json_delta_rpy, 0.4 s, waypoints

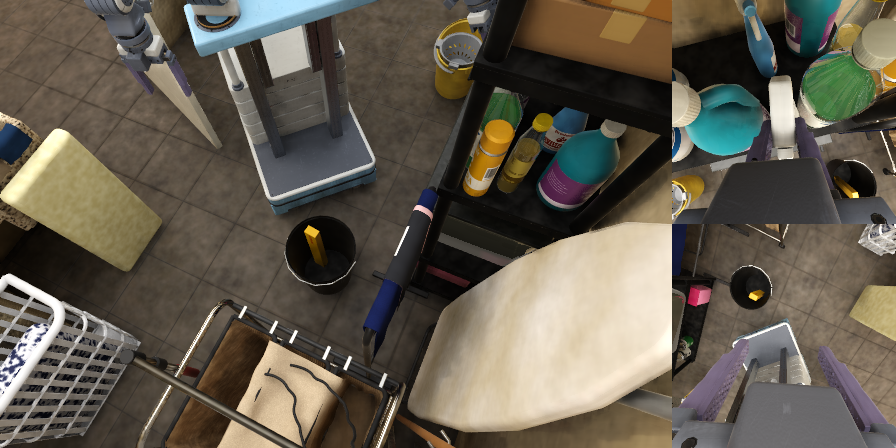R 585 -341 1274, 0 0 -100, -45 -89 0, 80. L 753 404 1217, 41 30 -86, 59 -81 0, 24. Camera 1366 -156 2014, -40 7 -91, 33 94 -8

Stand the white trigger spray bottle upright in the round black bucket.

{"right": {"position": {"x": -0.1, "y": 0.1, "z": -0.1}}, "left": {"position": {"x": -0.9, "y": 0.1, "z": 4.5}, "rotation": {"roll": 0.3, "pitch": -0.5, "yaw": -0.1}, "grip": 0.00}}
